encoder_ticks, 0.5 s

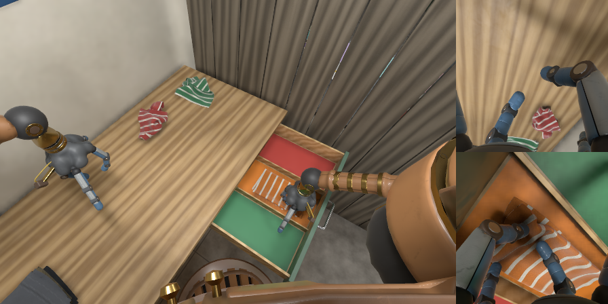R joints 86 64 -142 105 42 -55 7, 371 -408 718, 0 0 -100, 76 65 0, 24, tips 0 -20 179, 141 0 160, 0 24 179, -99 0 180. L joints 64 95 -116 116 84 -59 -27, 581 341 1040, 4 -8 -100, -21 98 -8, 44, tips 0 32 179, 146 0 157, 0 -31 179, -146 0 157. Torso joints 508. Base. Head -15 57. Camera 103 -18 1739, 52 -14 -84, -26 -97 0
3026,2782,430,3247,2530,1423,2130,24,0,-20,179,141,0,160,0,24,179,-99,0,180,2779,3132,723,3366,3004,1375,1746,44,0,32,179,146,0,157,0,-31,179,-146,0,157,508,0,0,2048,1878,2696

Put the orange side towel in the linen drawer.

3026,2778,428,3241,2528,1426,2129,24,0,-20,179,140,0,160,0,23,179,-100,0,180,2779,3132,723,3366,3004,1375,1746,44,0,32,179,146,0,158,0,-32,179,-146,0,157,508,0,0,2048,1877,2697
